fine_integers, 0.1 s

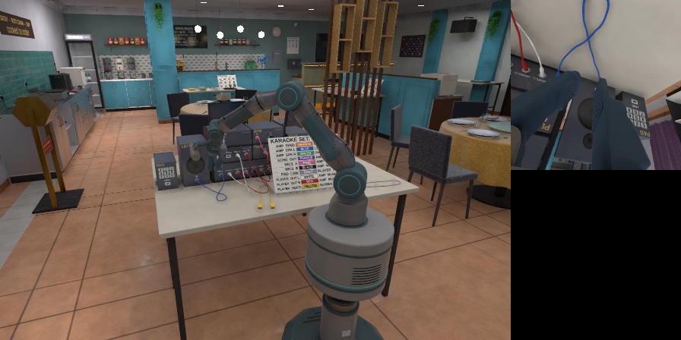R 464 532 967, 47 11 -88, -23 97 0, 23. Base. Camera -1010 593 1511, 92 -18 -36, -19 -98 -1
46449,53239,96748,-3054,26263,835,2350,0,0,0

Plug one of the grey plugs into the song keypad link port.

44380,49490,98214,-3506,26790,967,2407,4,2,1
